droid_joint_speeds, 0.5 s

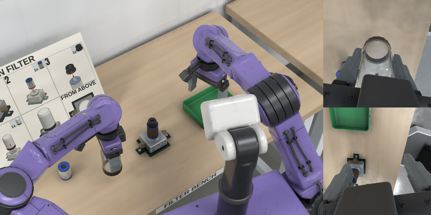R joints 162 -18 -5 96 43 -81 80, 503 -185 216, 0 0 -100, -89 -45 0, 94. L joints 125 39 60 109 -38 -92 -2, 462 137 126, 0 1 -100, -100 0 0, 56. Torso joints 655. Base. Camera -369 321 1300, 61 -25 -75, -40 -92 -2

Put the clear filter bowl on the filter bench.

[-0.05, 0.03, 0.10, -0.08, -0.08, 0.01, 0.34, 0.00, -0.14, -0.01, -0.07, 0.03, -0.23, 0.18, -0.02, 0.52, 0.000, 0.000, 0.000, 0.000]
